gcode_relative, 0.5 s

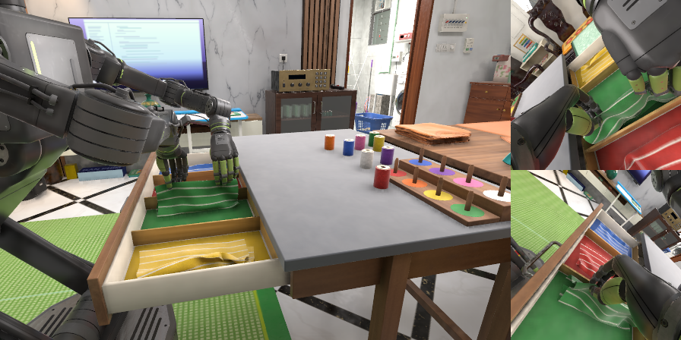R 281 94 725, 0 0 -100, -16 99 0, 0, tips 15 43 123, 21 56 126, 4 55 124, -13 51 122, -27 53 109. L 424 117 724, 0 0 -100, -16 99 0, 0, tips 15 -41 124, 21 -55 125, 4 -56 125, -12 -50 122, -28 -52 109. Base. Camera 521 -692 1041, 1 94 -33, 100 -2 -2

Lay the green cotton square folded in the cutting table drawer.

T1 G91 G1 X3.9 Y-19.5 Z-15.8
T2 G91 G1 X2.9 Y-21.5 Z-16.4
